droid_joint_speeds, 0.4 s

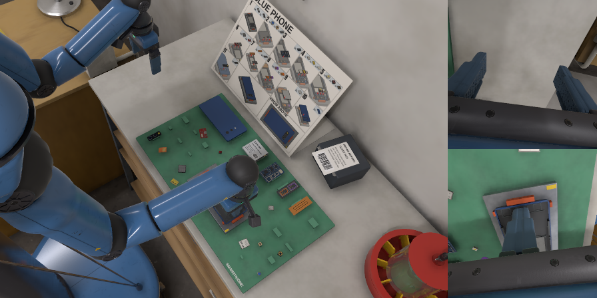R joints 13 4 99 0 -103 -99, 449 -299 46, 0 0 -100, -100 6 0, 0. L joints 0 16 99 0 -114 0, 520 215 131, 1 0 -100, 0 100 0, 94. Torso joints 780. Base. Camera 125 -563 1069, 35 36 -86, 78 -63 6

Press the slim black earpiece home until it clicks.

[0.00, 0.00, -0.06, 0.00, 0.07, 0.00, 1.00, 0.00, 0.00, -0.01, 0.00, 0.00, 0.00, 0.00, 0.000, 0.000, 0.000, 0.000]
